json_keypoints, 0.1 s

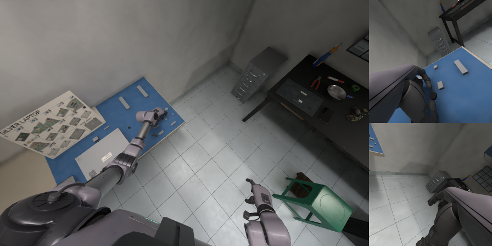R 231 -330 978, 0 0 -100, 100 0 0, 56, tips 15 -2 124, 25 95 126, 5 44 74, -11 40 66, -27 38 60. L 529 315 807, 2 -2 -100, -95 32 -2, 15, tips 16 -25 108, 23 -67 110, 5 -43 74, -11 -40 66, -27 -38 59. Base. Head 19 69. Camera 213 18 1710, 34 12 -93, 32 -95 0
{"right": {"points": [231.1, -330.4, 1098.3, 193.1, -330.5, 978.2, 269.2, -330.4, 978.3], "thumb": [14.6, -2.1, 124.3], "index": [24.8, 94.6, 125.9], "middle": [5.0, 43.5, 74.1], "ring": [-11.3, 40.2, 65.9], "little": [-27.1, 37.8, 59.6]}, "left": {"points": [526.9, 317.2, 927.1, 512.5, 320.9, 806.7, 546.0, 309.5, 807.5], "thumb": [15.6, -25.0, 108.1], "index": [22.7, -67.4, 109.7], "middle": [5.0, -43.5, 73.9], "ring": [-11.3, -40.0, 66.1], "little": [-27.1, -37.8, 59.2]}, "base": [0.0, 0.0, 0.000], "head": [0.329, 1.199]}

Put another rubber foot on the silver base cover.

{"right": {"points": [231.0, -330.3, 1098.2, 193.0, -330.4, 978.2, 269.1, -330.4, 978.2], "thumb": [14.8, -1.4, 125.0], "index": [24.9, 94.5, 125.9], "middle": [5.0, 43.4, 73.9], "ring": [-11.4, 40.4, 65.8], "little": [-27.1, 38.0, 59.3]}, "left": {"points": [526.8, 317.0, 923.1, 512.5, 320.9, 802.7, 546.1, 309.5, 803.6], "thumb": [14.8, -25.5, 108.9], "index": [22.9, -67.2, 109.7], "middle": [5.0, -43.5, 73.7], "ring": [-11.5, -39.9, 65.4], "little": [-27.3, -37.6, 58.6]}, "base": [0.0, 0.2, 0.000]}
